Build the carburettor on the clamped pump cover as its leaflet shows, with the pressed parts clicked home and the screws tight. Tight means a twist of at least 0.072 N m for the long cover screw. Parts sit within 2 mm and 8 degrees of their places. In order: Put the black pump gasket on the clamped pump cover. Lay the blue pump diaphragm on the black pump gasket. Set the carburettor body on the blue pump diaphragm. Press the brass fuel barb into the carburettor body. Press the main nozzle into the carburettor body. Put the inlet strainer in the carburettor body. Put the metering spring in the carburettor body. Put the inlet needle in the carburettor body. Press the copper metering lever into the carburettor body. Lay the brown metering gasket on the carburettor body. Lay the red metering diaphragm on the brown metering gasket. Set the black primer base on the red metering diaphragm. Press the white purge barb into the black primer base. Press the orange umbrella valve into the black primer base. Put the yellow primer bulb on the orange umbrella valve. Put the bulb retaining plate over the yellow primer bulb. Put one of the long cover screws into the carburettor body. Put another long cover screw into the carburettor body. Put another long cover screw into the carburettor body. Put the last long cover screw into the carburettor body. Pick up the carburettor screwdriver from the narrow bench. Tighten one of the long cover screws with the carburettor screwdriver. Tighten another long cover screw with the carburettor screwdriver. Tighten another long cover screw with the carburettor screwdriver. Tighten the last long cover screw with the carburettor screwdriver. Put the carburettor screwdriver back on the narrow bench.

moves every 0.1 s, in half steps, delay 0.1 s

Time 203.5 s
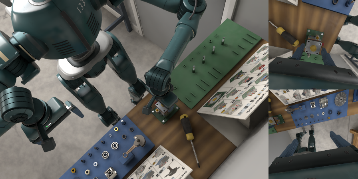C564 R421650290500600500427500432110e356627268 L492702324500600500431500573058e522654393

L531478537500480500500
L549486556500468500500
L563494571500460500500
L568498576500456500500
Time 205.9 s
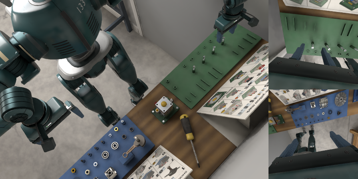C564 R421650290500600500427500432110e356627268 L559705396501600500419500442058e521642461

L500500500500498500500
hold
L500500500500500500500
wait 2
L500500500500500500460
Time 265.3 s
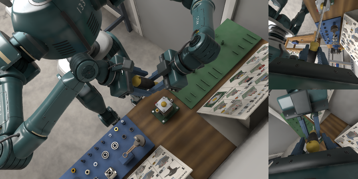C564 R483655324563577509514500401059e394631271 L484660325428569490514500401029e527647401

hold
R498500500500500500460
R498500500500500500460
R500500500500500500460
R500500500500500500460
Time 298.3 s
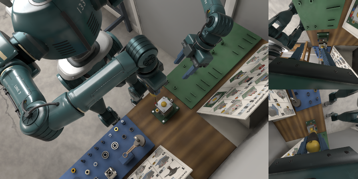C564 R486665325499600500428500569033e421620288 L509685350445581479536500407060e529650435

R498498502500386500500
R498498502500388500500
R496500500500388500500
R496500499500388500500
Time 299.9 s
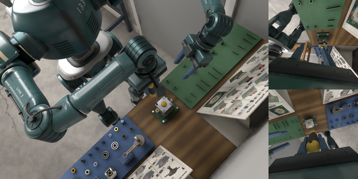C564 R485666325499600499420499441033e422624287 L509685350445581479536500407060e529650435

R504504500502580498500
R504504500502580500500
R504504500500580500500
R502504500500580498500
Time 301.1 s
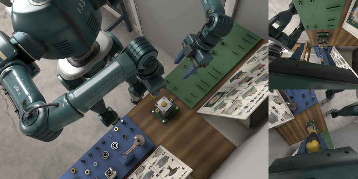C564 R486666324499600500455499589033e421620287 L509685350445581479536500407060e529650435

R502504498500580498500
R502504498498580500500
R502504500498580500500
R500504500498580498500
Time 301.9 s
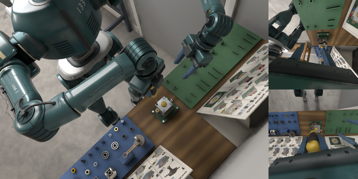C564 R485666324500600500569500572033e420617287 L509684350445581479536500407060e529650435

R500504498500580500500
R498502500500580500500
R498502500500580500500
R498502500500580500500
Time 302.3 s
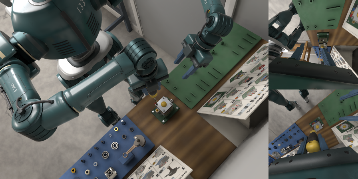C564 R485666324500600500595500530033e420616287 L509685350445581479536500407060e529650435

R498502500500580500500
R500500500500478500500
hold
hold
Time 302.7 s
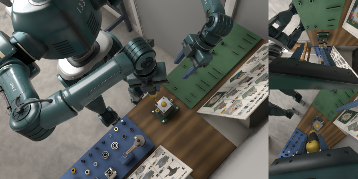C564 R485666324500600500598500519033e419615287 L509685350445581479536500407060e529650435

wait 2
R500496500
R500490500500496500500
R500482500500486500500
R500474500500470500500
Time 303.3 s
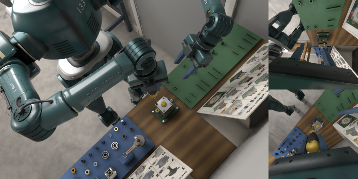C564 R485666324500600500598500520033e419615287 L509685350445581479536500407060e529650435

R502470502500442500500
R504466501500418500500
R506464503500402498500
R506462503500394496500
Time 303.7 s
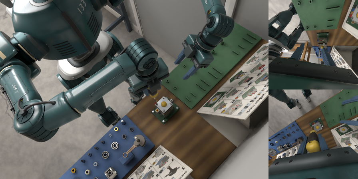C564 R486666323498600501580501560033e420617287 L509685349445581480536501407060e529650435

R508462503500392496500
R506488503498392500500
R512510501500392502500
R512508499500394502500
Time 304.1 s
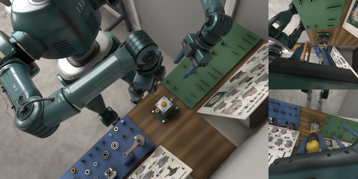C564 R488661324500600500515500599033e422617289 L509684350445581479536500407060e528650435

R510502501500394500500
R510500501500394500500
R512500499500392500500
R512502499500392500500
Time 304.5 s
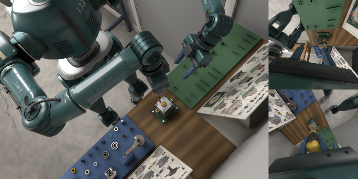C564 R490661324500600500442500582033e424619290 L509685350445581479536500407060e529650435

R510500501500394500500
R510500503500394500500
R512500503500394500500
R512500501500392500500
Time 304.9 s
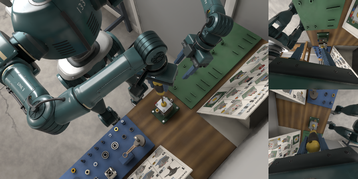C564 R492661324500600500404500528033e426620292 L509685350445581479536500407060e529650435

R510500499500394500500
R510500499500394500500
R510500499500394500500
R510500501500394500500
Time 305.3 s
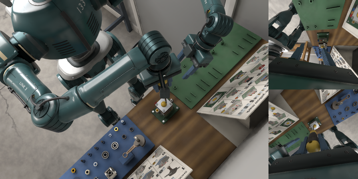C564 R495661324500600500417500444033e428621293 L509685350445581479536500407060e529650435

R510500501500394500500
R510502501500394500500
R508504501500400500500
R506506501500408500500
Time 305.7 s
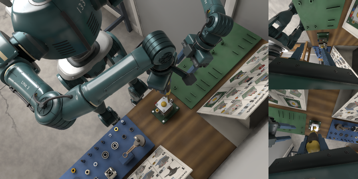C564 R496662324500600500469500405033e429622295 L509685350445581479536500407060e529650435

R504506500500426500500
R502506500500446500500
R500506500500470500500
R500504502500486500500
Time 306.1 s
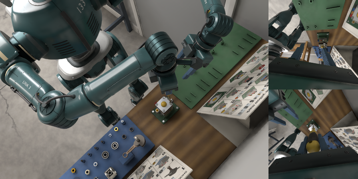C564 R497663324500600500523500403033e430623295 L509685350445581479536500407060e529650435

hold
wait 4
R500500500
R500502498
R502506498
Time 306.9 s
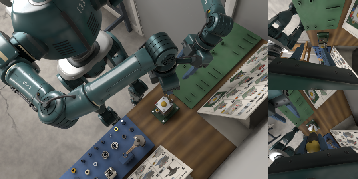C564 R497664324500600500529500404033e430623295 L509685350445581479536500407060e529650435

R502510498
R500510500
R500506500
R500506500
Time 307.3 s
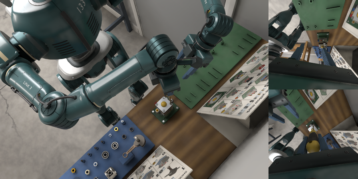C564 R498665324500600500529500404033e430624295 L509685350445581479536500407060e529650435

R500506500500500500500
hold
hold
hold
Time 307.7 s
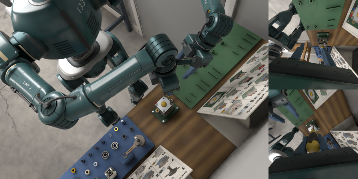C564 R497665324500600500529500404033e430624295 L509685350445581479536500407060e529650435

hold
R500506500500516500500
R500506500500536500500
R500506500500564500500
R500506500500590500500
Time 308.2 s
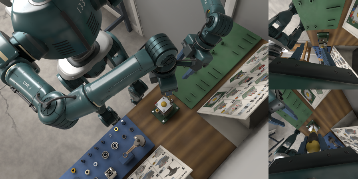C564 R497665324500600499512499401033e430624295 L509685350445581479536500407060e529650435

R502506502500604500500
R502506502500608500500
R502506500500608500500
R502506500502606500500
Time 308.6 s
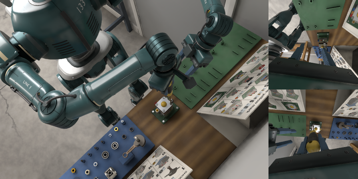C564 R498665325500600499443499418033e430623296 L509685350445581479536500407060e529650435

R502506498502606500500
R502506500500608500500
R502506500500608500500
R502508498500606500500
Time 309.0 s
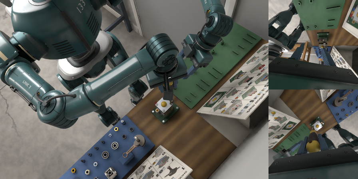C564 R498665325500600500402500481033e430623296 L509685350445581479536500407060e529650435

R502508498500606500500
R502508498500608502500
R504508498500608502500
R502508498500608500500
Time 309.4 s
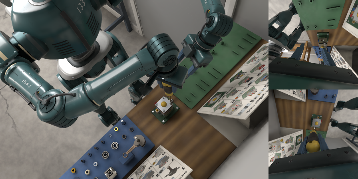C564 R499665324500600500416500554033e430622296 L509684350445581479536500407060e529650435

R500508498500608500500
R500508496500606500500
R501508496500606502500
R501508496500608502500
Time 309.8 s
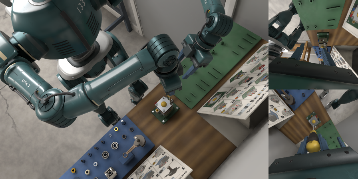C564 R499665324500600500476500597033e430621296 L509684350445581479536500407060e529650435

R500508498500608500500
R498506498500608500500
R498506498500606500500
R500506498500606502500
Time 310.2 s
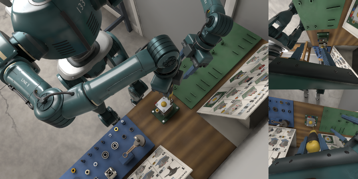C564 R499665323500600501551499586033e429620296 L509684350445581479536500407060e529650435

R500506498500608502500
R498508500500608500500
R496508500500606500500e500506496
R498508500500606500500e500504498
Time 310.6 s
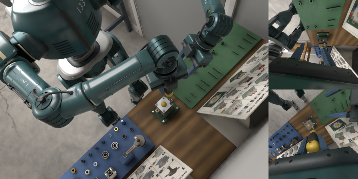C564 R498665323501600500596499527033e429619296 L509684350445581479536500407060e529650435

R498508500500608502500
R498510500500600502500
R498510500500564500500
R500510500500526500500
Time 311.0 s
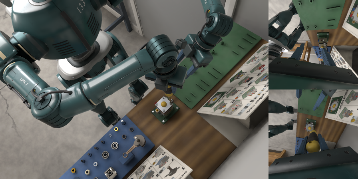C564 R498665323500600500591499458033e429618295 L509684350445581479536500407060e529650435

hold
hold
R500502500
R500496500500494500500
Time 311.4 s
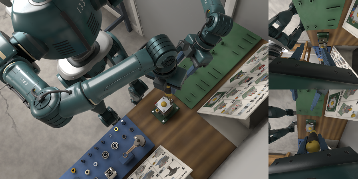C564 R498665323500600500588499453033e429618295 L509685350445581479536500407060e529650435

R502494500500456500500
R502496498500414500500
R502500500500392500500
R502500500500388500500
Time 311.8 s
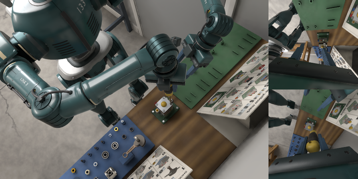C564 R498665323500600500600500502033e429619296 L509684350445581479536500407060e529650435

R502500500500386500500
R502500500500386500500
R502500500500386500500
R502498500500388500500
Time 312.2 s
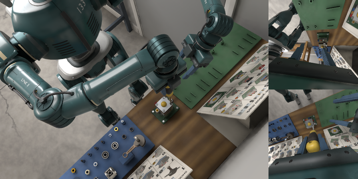C564 R499665323500600500574500568033e429620296 L509684350445581479536500407060e529650435

R500498502500388500500
R500500502500386500500
R500500502500386500500
R500500502500386500500
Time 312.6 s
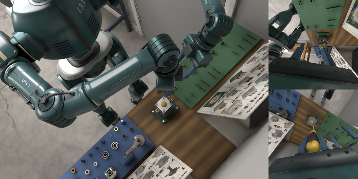C564 R499665324500600500501500600033e430621296 L509685350445581479536500407060e529650435

R500500502500386500500
R500500502500388500500
R498500502500388500500
R498500502500386500500
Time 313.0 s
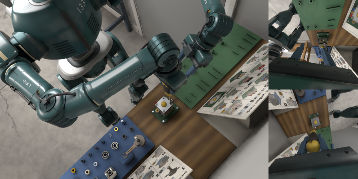C564 R499665324500600500421500561033e430622296 L509685350445581479536500407060e529650435

R498498502500388500500
R498498502500388500500
R498500502500386500500
R498500500500386500500
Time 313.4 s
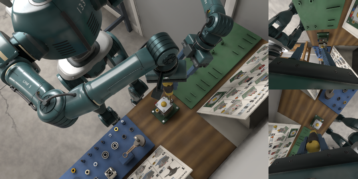C564 R498664325500600500401500484033e430622296 L509685350445581479536500407060e529650435

R498498498500388500500
R498498498500388500500
R498498498500386500500
R500500500500394500500
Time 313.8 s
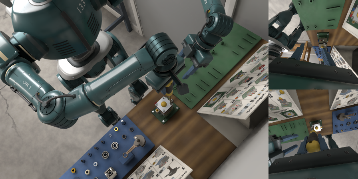C564 R498664324500600500444500417033e430623295 L509685350445581479536500407060e529650435

R500506500500432500500
R500510502500482500500
R500508502500542500500
R502504502500586500500
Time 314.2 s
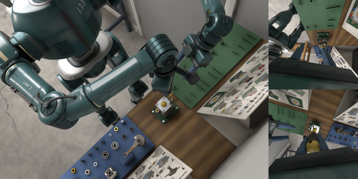C564 R498665324500600500466500406033e430624295 L509685350445581479536500407060e529650435

R502502502500608500500
R504502500500614500500
R502502500500614500500
R502502500500614500500
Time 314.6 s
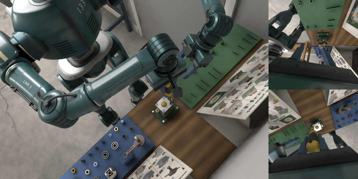C564 R498665325499600500410499456033e430623296 L509685350445581479536500407060e529650435

R502502500500614500500
R502504498500612500500
R502504498500612500500
R502502498500614500500
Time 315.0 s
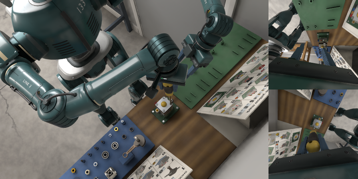C564 R499665324500600500410500545033e430622296 L509684350445581479536500407060e529650435

R500502498500614500500
R500502496500614500500e500504498
R500502496500612500500
R500502496500612500500
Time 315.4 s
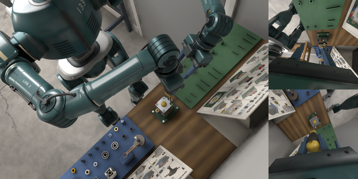C564 R499665324500600500462500593033e430622296 L509685350445581479536500407060e529650435

R500504498500614500500
R500504498500614500500
R500504498500614502500
R498504498500612502500
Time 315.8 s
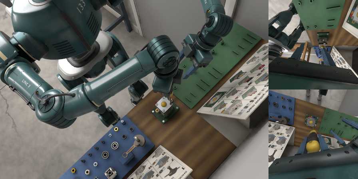C564 R499665323500600501551499586033e429621296 L509684350445581479536500407060e529650435

R498504498500612500500
R496504499500612500500
R498504498500614502500
R498502500500614502500
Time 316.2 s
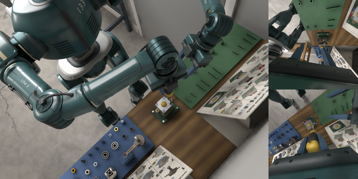C564 R498666323501600501595499532033e429620295 L509684350445581479536500407060e529650435

R496502500498612502500
R496502500498606500500
R498502500500568500500
R498502498500526502500
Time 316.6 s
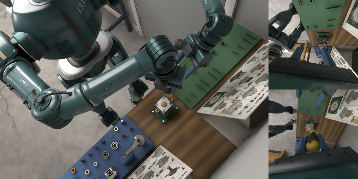C564 R498666323501600500590499457033e428619295 L509685350445581479536500407060e529650435

hold
hold
R500498500
R500494502500492502500
R500494500500454502500
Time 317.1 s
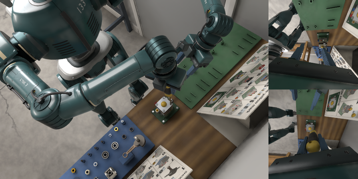C564 R498666323501600500588499453033e428619295 L509685350445581479536500407060e529650435

R502496500500412500500
R504498500500392500500
R502500500500388500500
R502498500500388500500
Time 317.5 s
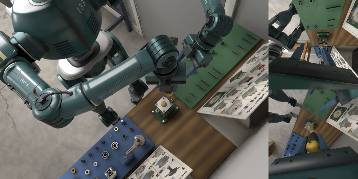C564 R498665323500600500599500512033e429619296 L509685350445581479536500407060e529650435

R502498500500386498500
R502498502500386498500
R502500502500386500500
R502500502500386500500
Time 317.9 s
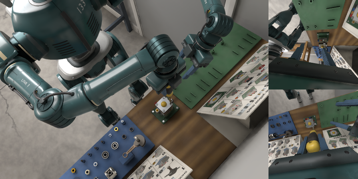C564 R499665323500600500567500575033e429620296 L509685350445581479536500407060e529650435

R502500502500388500500
R500500502500388500500
R500500502500388500500
R498500502500386500500
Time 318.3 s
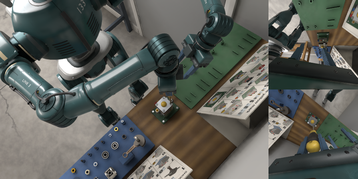C564 R499665324500600500491500600033e430621296 L509685350445581479536500407060e529650435

R498500502500386500500
R498500502500386500500
R500500502500388500500
R500500500500388500500
